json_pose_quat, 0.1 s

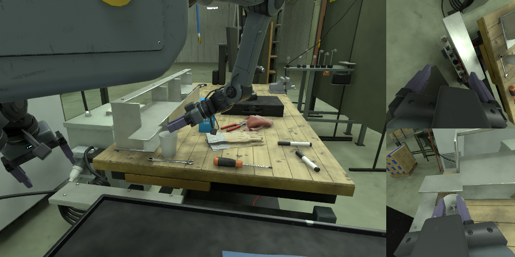R 319 -495 119, 68 56 -47, 64 -77 0, 29. L 311 -73 124, 28 -32 -91, -17 -94 28, 94. Base. Camera -295 71 412, 63 -70 -34, -75 -67 -1
{"right": {"position": [0.319, -0.495, 0.119], "rotation": [0.174, -0.805, -0.292, -0.485], "gripper": 0.029}, "left": {"position": [0.311, -0.073, 0.124], "rotation": [0.154, 0.974, -0.063, 0.151], "gripper": 0.094}, "base": [0.000, 0.000, 0.000]}

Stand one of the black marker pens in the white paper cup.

{"right": {"position": [0.295, -0.516, 0.148], "rotation": [0.174, -0.815, -0.281, -0.477]}}
